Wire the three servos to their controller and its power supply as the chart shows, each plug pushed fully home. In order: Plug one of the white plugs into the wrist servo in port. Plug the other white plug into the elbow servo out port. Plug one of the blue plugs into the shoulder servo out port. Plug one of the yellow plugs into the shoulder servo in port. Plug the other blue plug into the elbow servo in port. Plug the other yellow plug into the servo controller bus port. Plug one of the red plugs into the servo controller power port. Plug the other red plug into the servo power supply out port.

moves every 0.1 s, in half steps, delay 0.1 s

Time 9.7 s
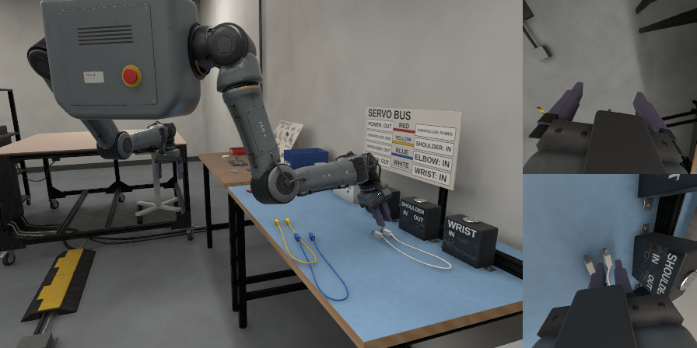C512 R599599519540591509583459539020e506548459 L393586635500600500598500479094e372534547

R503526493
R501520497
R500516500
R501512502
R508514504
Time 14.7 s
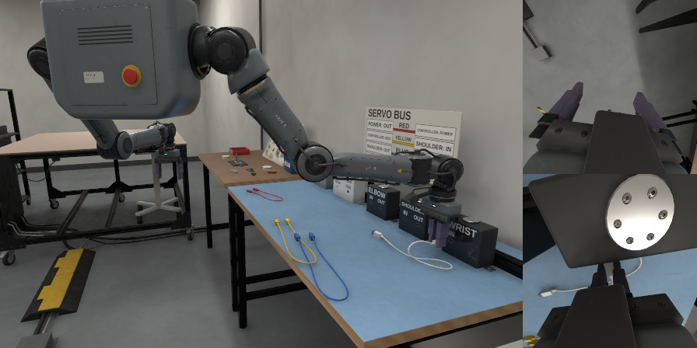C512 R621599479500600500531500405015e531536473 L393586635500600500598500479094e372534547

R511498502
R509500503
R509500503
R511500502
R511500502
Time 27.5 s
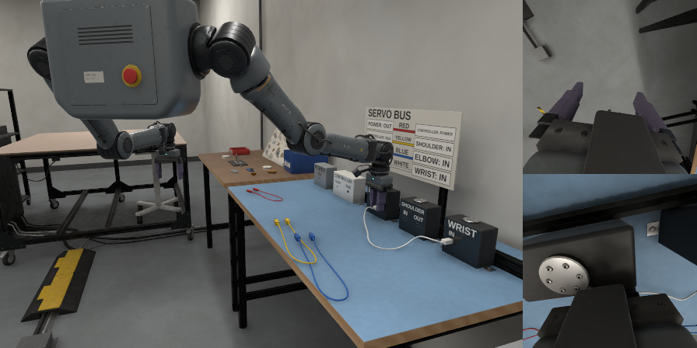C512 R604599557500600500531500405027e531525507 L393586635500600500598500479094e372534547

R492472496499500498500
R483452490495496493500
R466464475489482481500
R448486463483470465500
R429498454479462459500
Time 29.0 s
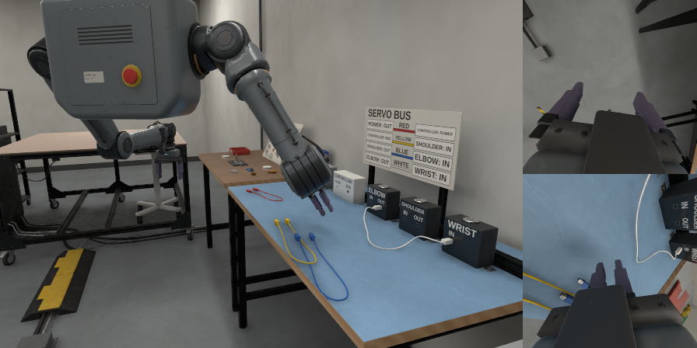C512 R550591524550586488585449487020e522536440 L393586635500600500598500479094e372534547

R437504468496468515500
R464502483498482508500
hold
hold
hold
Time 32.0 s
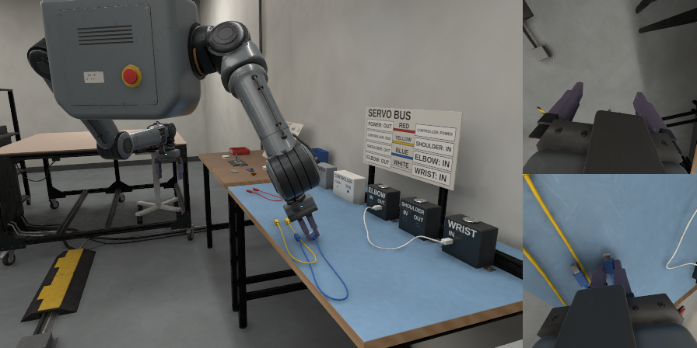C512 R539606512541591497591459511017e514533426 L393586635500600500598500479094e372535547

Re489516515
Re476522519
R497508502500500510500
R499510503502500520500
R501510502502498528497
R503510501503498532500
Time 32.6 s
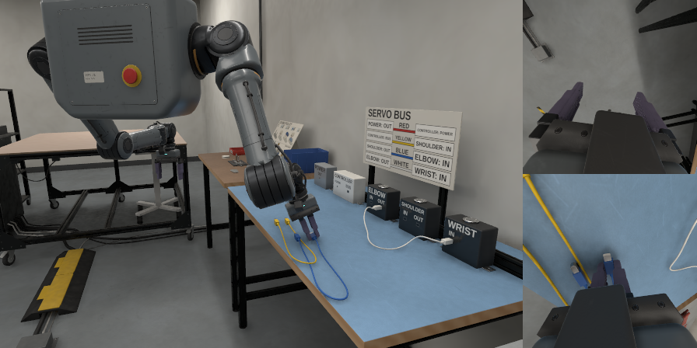C512 R539607512534594497594467511016e498540429 L393586635500600500598500479094e372534547

R503512501502500535500
R502512499503500537500
R499512498504498531500
R497510499503498518500
hold
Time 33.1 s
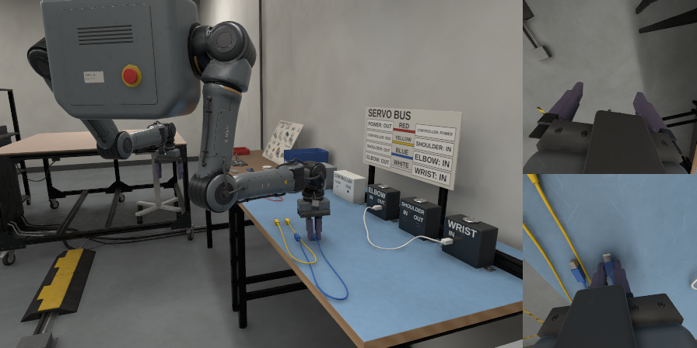C512 R540608512502600500599498513016e468550456 L393586635500600500598500479094e372534547

hold
hold
R499478498502502496492
R502450499506502491492
R517430500509510489492
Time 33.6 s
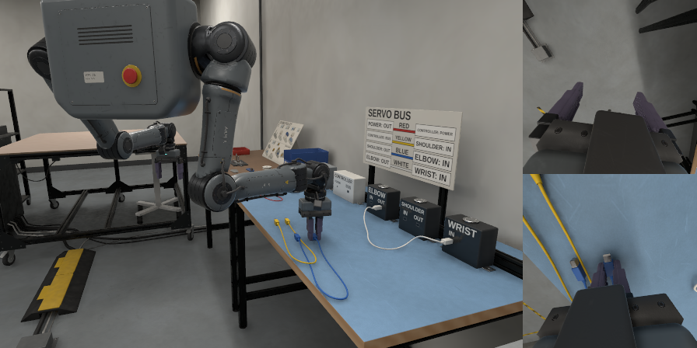C512 R540607512501600500599499512016e467550457 L393586635500600500598500479094e372534547

R539428500510522490500
R568452497507540495500
R592482492504554499500
R604496492503560501500
R602500493501562502500
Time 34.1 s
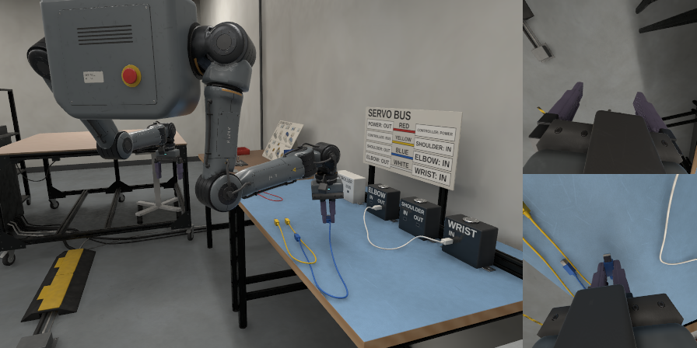C512 R554593511508599506598493483015e473551461 L393586635500600500598500479094e372534547

R601502491502562503500
R600502489502562506500
R598502491500562507500
R601500491499562506500
R599500492499560506500
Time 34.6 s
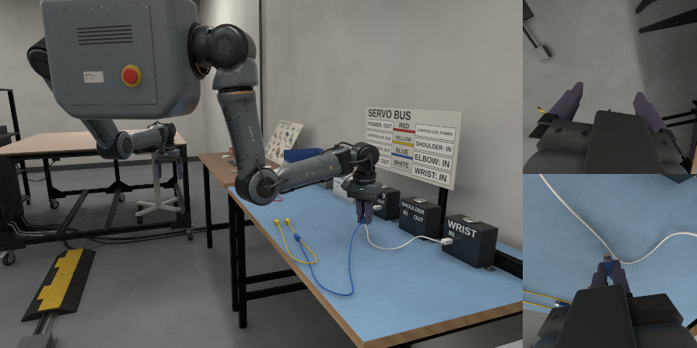C512 R582594509506600502572498430015e498551472 L393586635500600500598500479094e372534547

R596502492500558507500
R585510497499544506500
R571518504499528503500
R552522508501514502500
R534522511500504500500
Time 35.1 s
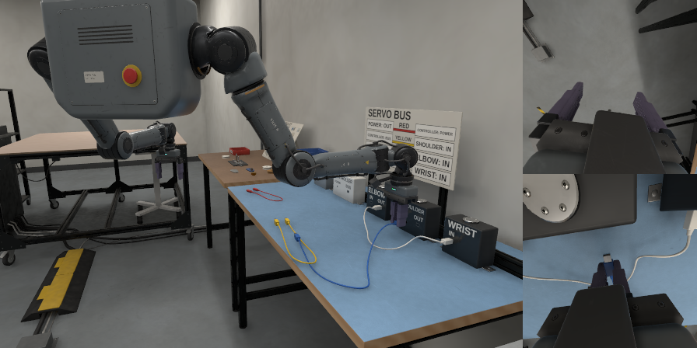C512 R606596508500600500533500405015e521541483 L393586635500600500598500479094e372534547

R517514507
hold
hold
hold
hold
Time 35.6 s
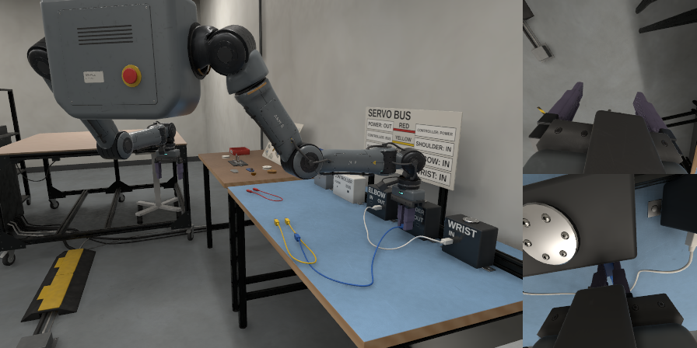C512 R611599510500600500531500405015e526538487 L393586635500600500598500479094e372534547

R507500500
R513500501
R514498503
R511500502
R509500503
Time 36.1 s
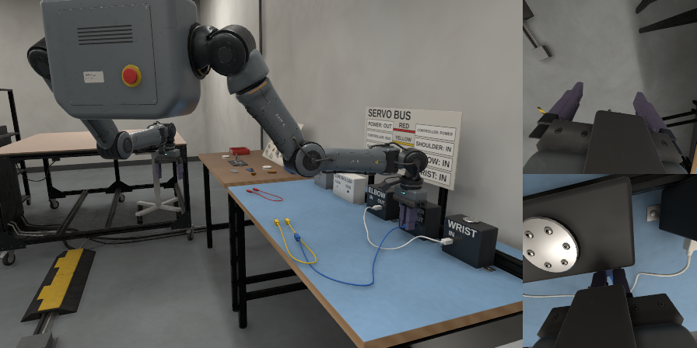C512 R613599510500600500531500405015e528536487 L393586635500600500598500479094e372534547

R509500503
R511500502
R511500502
R512500504
R515498504
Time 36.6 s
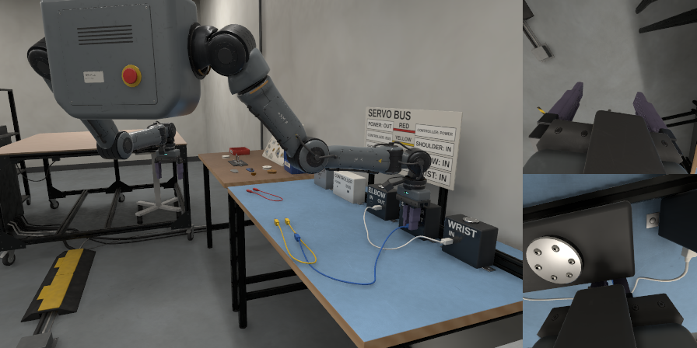C512 R616599511500600500531500405015e530534489 L393586635500600500598500479094e372534547

R517498503
R519498504
R521498505
R523498506
R518498505
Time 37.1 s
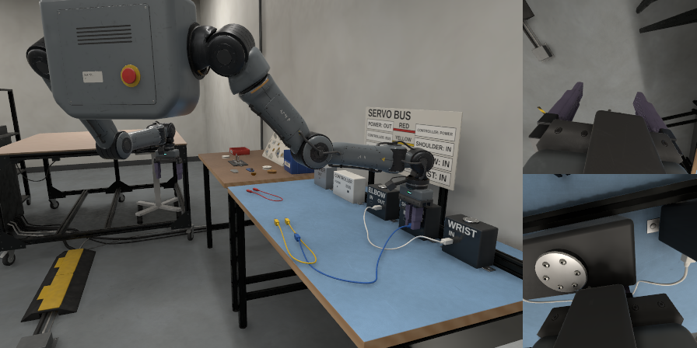C512 R618599511499600500531500405015e534531490 L392586635500600500598500479094e372534547

R517498503
hold
hold
R510498500
R504500499499500496512
R502500499501500497500
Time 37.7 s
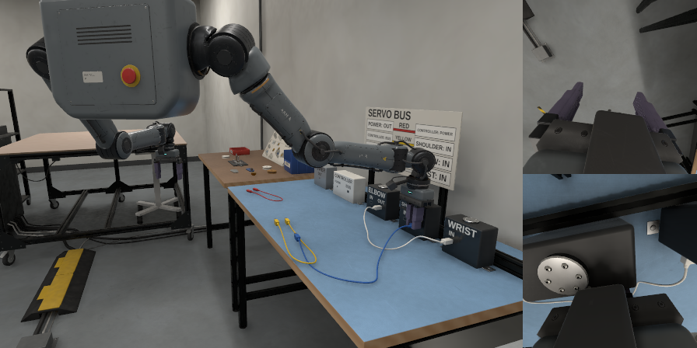C512 R618599512499600500531500405015e534531490 L392586635500600500598500479094e372534547

hold
hold
hold
R500500500
R498496501
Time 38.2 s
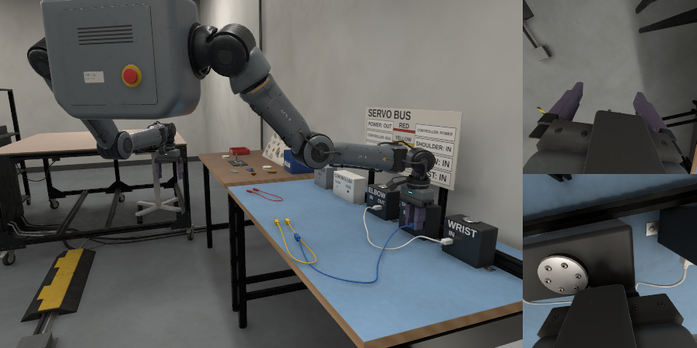C512 R619599511500600500531500405027e533531490 L393586635500600500598500479094e372534547

R493474500
R480454502499496498500
R445462516495480493500
R412484531490464490500
R392500541489458488500
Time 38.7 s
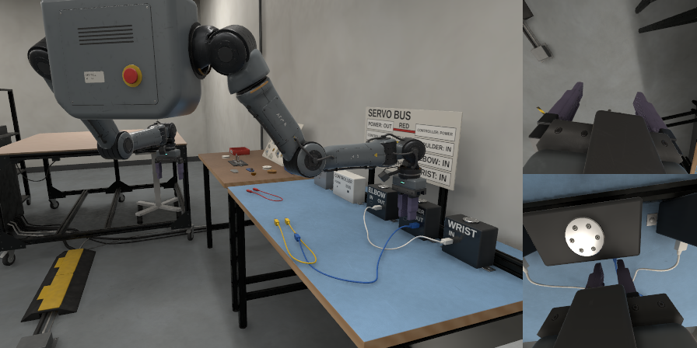C512 R611591514504600498541496409027e527537486 L393586635500600500598500479094e372534547

R389502543489456488500
R391502543489456491500
R401502539490458492500
R437502524495474496500
R477502509497490499500
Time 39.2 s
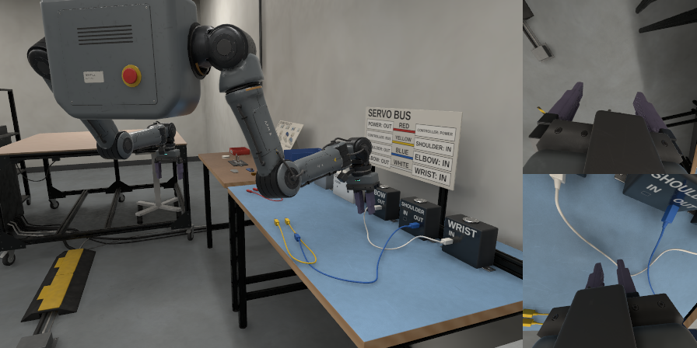C512 R582591524516598492571483432027e509548470 L392586635500600500598500479094e372534547

Re489504505
hold
Re486504507
hold
R497500502500500500493e487504509
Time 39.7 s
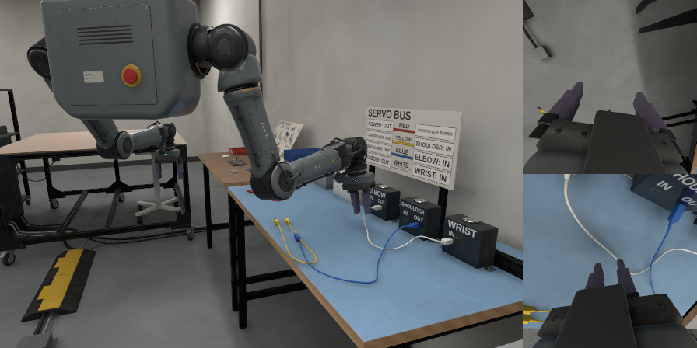C512 R581591525516598491572482433027e506549470 L393586635500600500598500479094e372534547

R464500515496486498500e478506493
R418500532492466496500e474508469
R393502542489456495500
R391502543487456495500
R396500543488456494500
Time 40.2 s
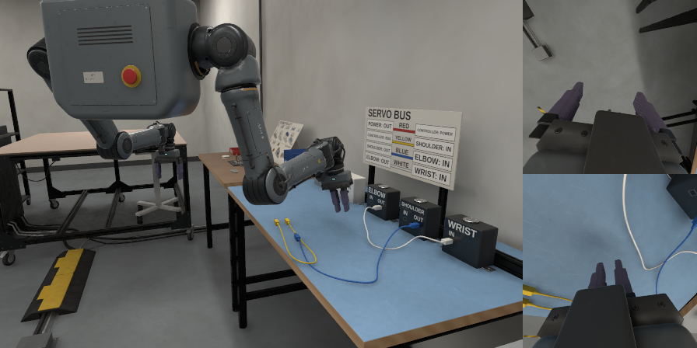C512 R563591532523597490586475455020e501550465 L392586635500600500598500479094e372535547

R394500544490456492500
R393502545490456492500
R394502547493456493500
R396500547496456491500
R400500545498458489500
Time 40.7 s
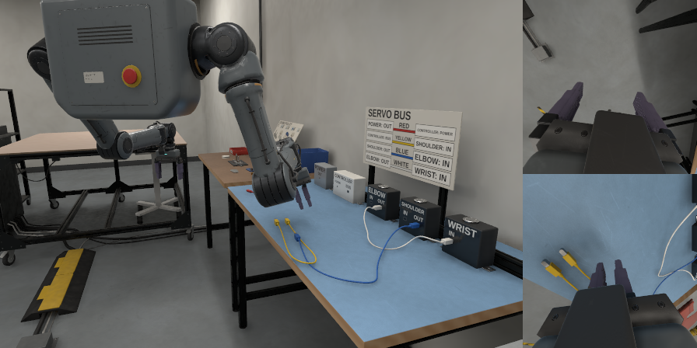C512 R534591544535593493593465496020e506548458 L393586635500600500598500479094e372535547

R420500536499466491500
R441500527498476494500
R467500516499486498500
R490500507500494500500
hold
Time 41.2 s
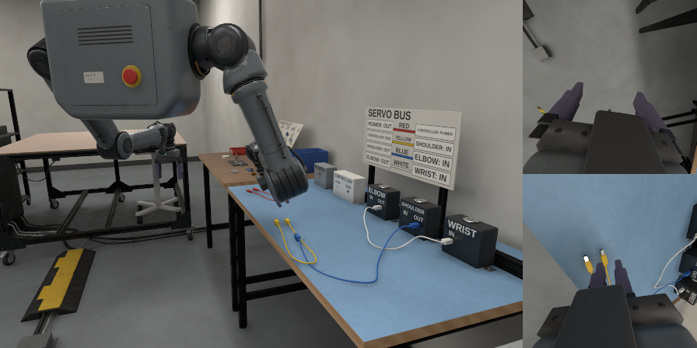C512 R517591551542591501589459519020e513546463 L393586635500600500598500479094e372535547

R502500499
R502502499
R501514494
R502528489
R504538485498502501500
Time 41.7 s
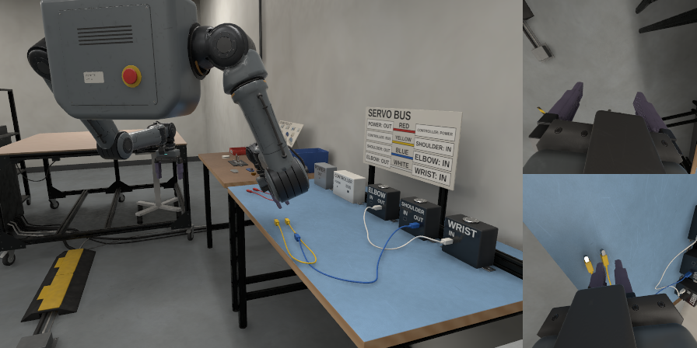C512 R518593551542591501589459519020e514545462 L393586635500600500598500479094e372535547

R505544482
R503540483
R504534485500502500500
R503526493
R502522499
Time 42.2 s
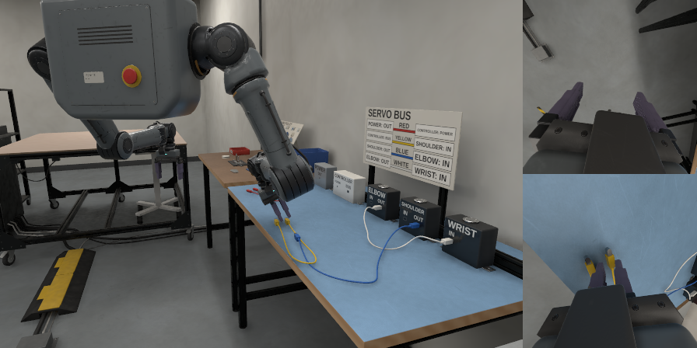C512 R519604546541591500590459518020e516544459 L393586635500600500598500479094e372535547

R500516500
R500512500
R508512502
R517512503498500501497
R516514501
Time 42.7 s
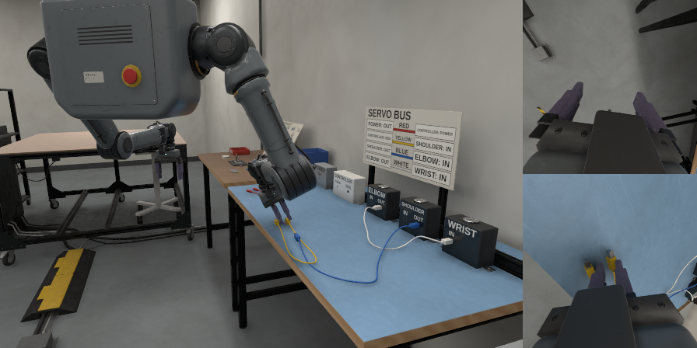C512 R520605547542591500589458517021e518543460 L393586635500600500598500479094e372534547

R504512499
hold
R499506498498500501497
hold
R499506498500500500497
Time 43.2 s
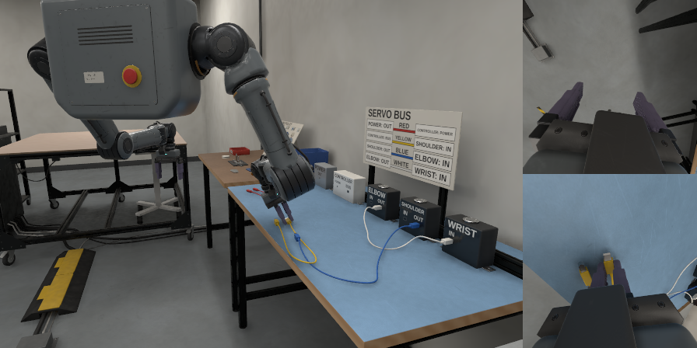C512 R522606547541591499590459518016e517544460 L393586635500600500598500479094e372535547

hold
R499506498498500501500
R498508501499498513500
R498510501499498527500
R499512503501498536500
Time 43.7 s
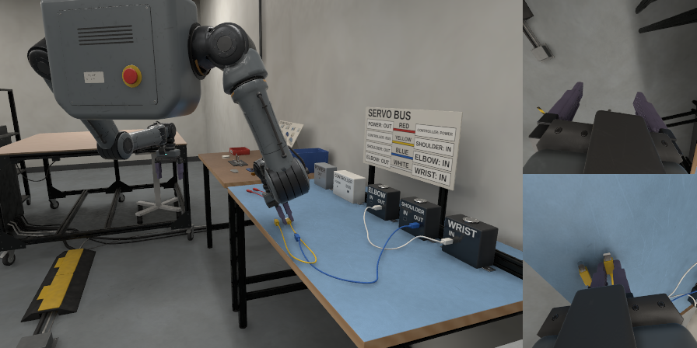C512 R522607547535594500592465518016e513545459 L393586635500600500598500479094e372535547

R500512500500498539500
R500512500501498536500
R499512498499498534500
R498512497500500524500
hold
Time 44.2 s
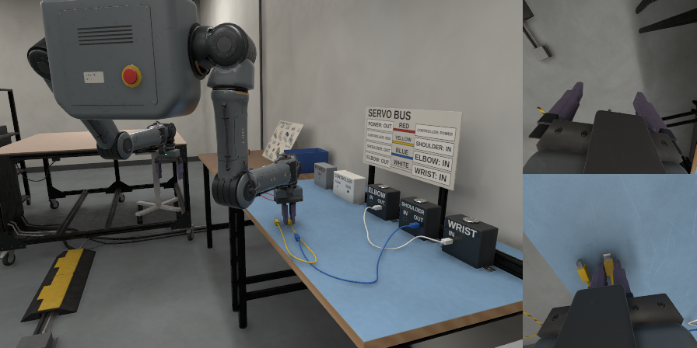C512 R522608547502600500598498520016e480552468 L393586635500600500598500479094e372535547

hold
hold
R499476498509500496492
R504446499518502490492
R527428496523512487492
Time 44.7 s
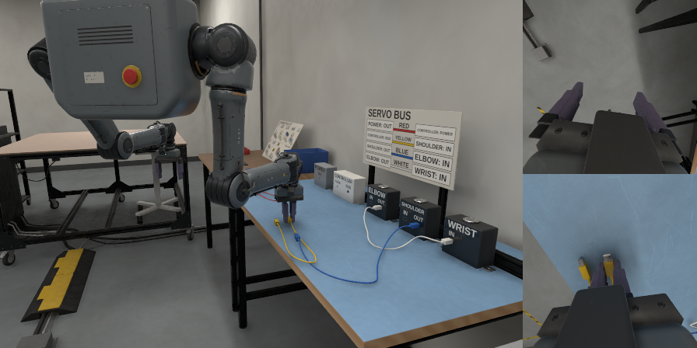C512 R522605547503600505598496519015e477552469 L393586635500600500598500479094e372535547

R554428490521526485500
R585456475513542486500
R610486463503556491500
R621500457499564496500
R622500459499564498500
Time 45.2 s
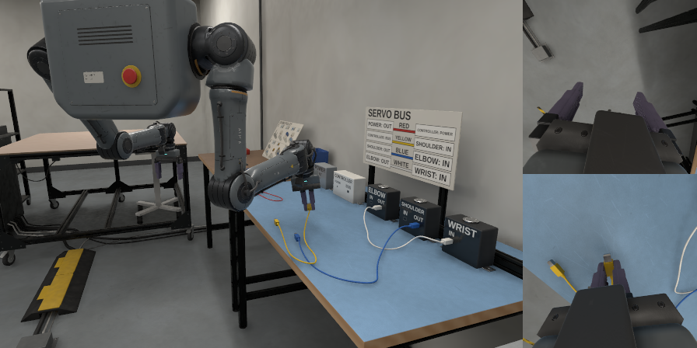C512 R543593541518598512597484481015e479552463 L393586635500600500598500479094e372535547

R620500459498564504500
R617500458500564507500
R614502458500564510500
R614502458500562514500
R614502460503562518500
